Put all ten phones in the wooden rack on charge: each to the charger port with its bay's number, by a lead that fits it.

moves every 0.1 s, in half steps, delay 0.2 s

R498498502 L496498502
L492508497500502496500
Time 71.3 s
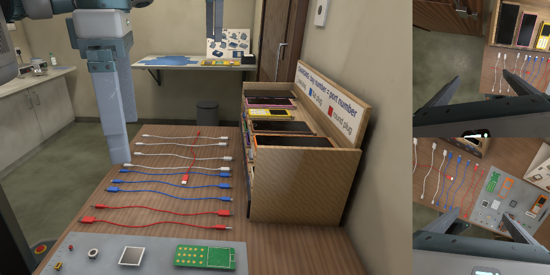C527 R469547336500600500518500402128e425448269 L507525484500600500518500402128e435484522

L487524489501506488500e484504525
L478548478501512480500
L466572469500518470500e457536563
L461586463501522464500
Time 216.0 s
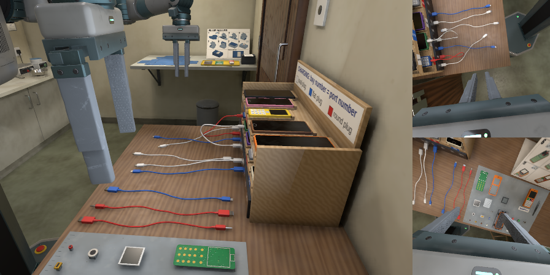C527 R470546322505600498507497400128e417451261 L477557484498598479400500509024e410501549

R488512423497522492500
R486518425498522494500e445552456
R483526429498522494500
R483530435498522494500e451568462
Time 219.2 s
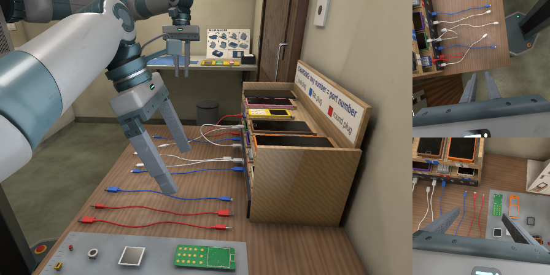C527 R488570351538592497490501401128e437532275 L477558485498598479400500509024e410501549

R506486523498496494500
hold
R500494506
hold
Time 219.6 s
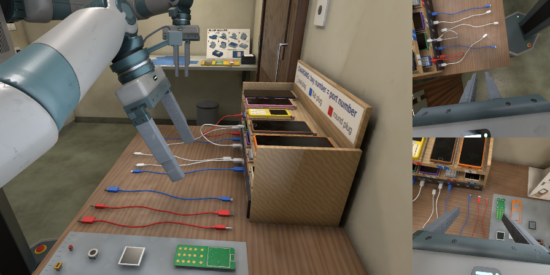C527 R490568356542591497492500400128e442531279 L477557485499598479400500509024e410501549

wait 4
R496496500
hold
hold
hold
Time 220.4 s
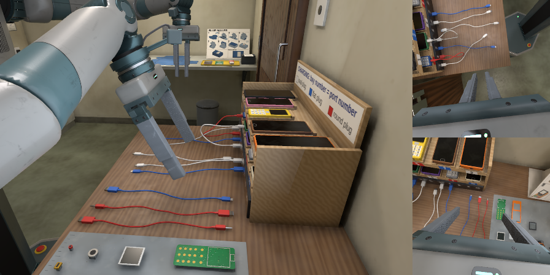C527 R490567356542591497492500400128e443531280 L477557485499598479400500509024e410501549

R504512500500500500460e502490496
R512530501500500500460e500486494
R522552502500500500466
R528568502
R534578505
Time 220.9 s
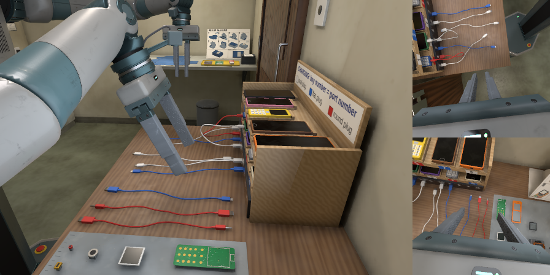C527 R490569356542591497492500400088e443530279 L477557485499598479400500509024e410501549

R534580507
R530568506500500498500
R522552504
R512530501
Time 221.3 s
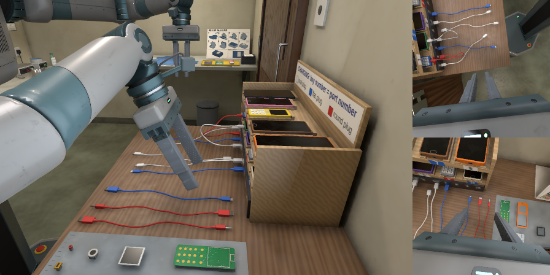C527 R495580357542591497492500400080e442533280 L477557484499598479400500509024e410501549

hold
R500504500
hold
hold
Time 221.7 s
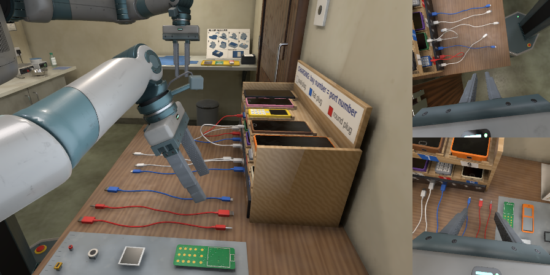C527 R498587357542591496492500400080e441536281 L477557484499598479400500509024e410501549

hold
R512514503500500500460
R524530504500500500460
R534546505500500500460
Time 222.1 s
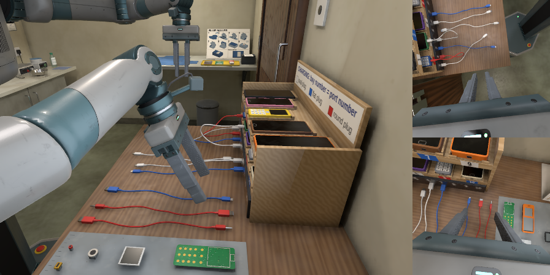C527 R498587357542590496492500400080e441536281 L477557485499598479400500509024e410501549

R538552503500502500488
R538552503
R536546503
R524532502
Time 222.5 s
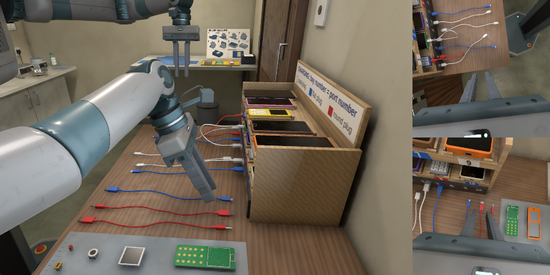C527 R504594358542591496492500400028e441538283 L477557485499598479400500508024e410501549

R514518501
hold
hold
hold
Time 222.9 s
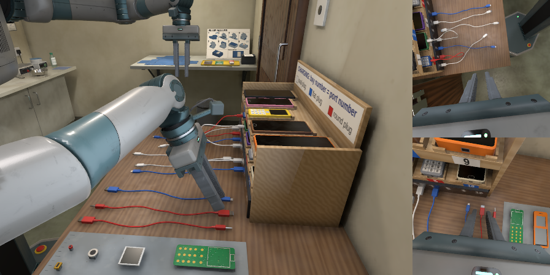C527 R508599358542591496491500400028e442540285 L477557484499598479400500509024e410501549

hold
R498500498
R502504496
R504508494500498500500
R506510494
R504512494
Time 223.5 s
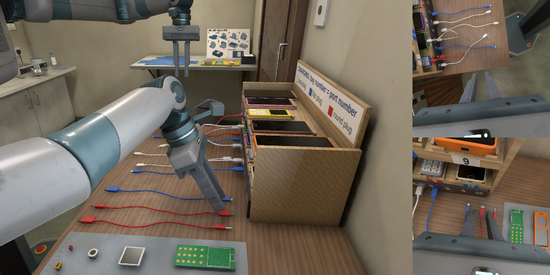C527 R508600358542591496491500400028e441540285 L477557485499598479400500509024e410501549

R502512496
R502512496
R502512498
R502512498
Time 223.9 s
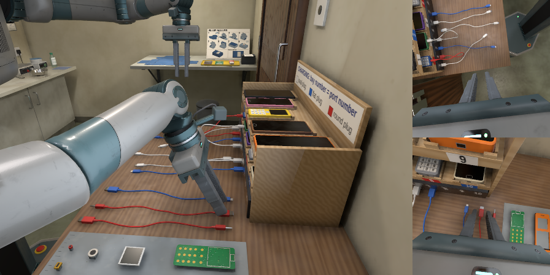C527 R509602357542591496492500400028e441541284 L477557485499598479400500509024e410501549

R500512498
R500510500
hold
R500502500
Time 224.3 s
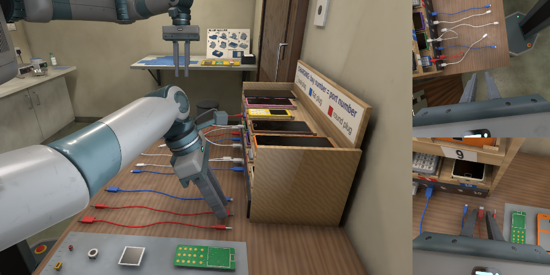C527 R510604357542591497492500400028e441541285 L477557485499598479400500509024e410501549

R500500500
hold
R500500500
hold
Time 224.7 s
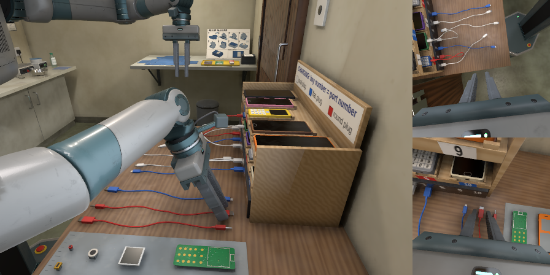C527 R510605357542591496492500400028e441542285 L477557484499598479400500509024e410501549

R498500500
hold
R496500500
hold
R498502500
hold
R498502500
hold
R498498500
hold
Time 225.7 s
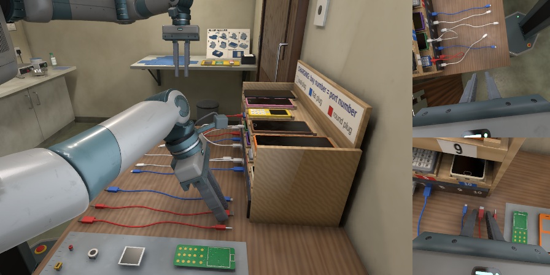C527 R510606357542591497492500400028e440542285 L477557485499598479400500509024e410501549

hold
hold
hold
hold
R498498500500500500472
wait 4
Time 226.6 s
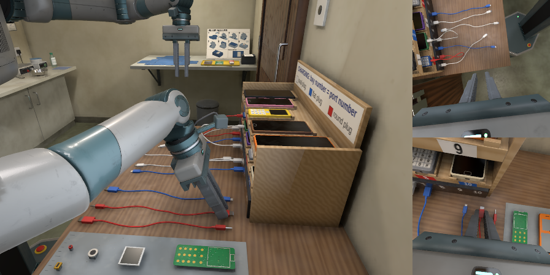C527 R510606357542591497492500400015e441542285 L477557485499598479400500509024e410501549

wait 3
R494480500
R488460501
R484434503
R478416502
R474406504
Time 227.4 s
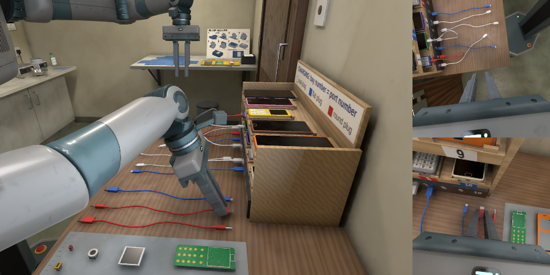C527 R509602357542591497492500400015e441541284 L477557484498598479400500509024e410501549

R470400504
R468396504
R464394501
R460396501
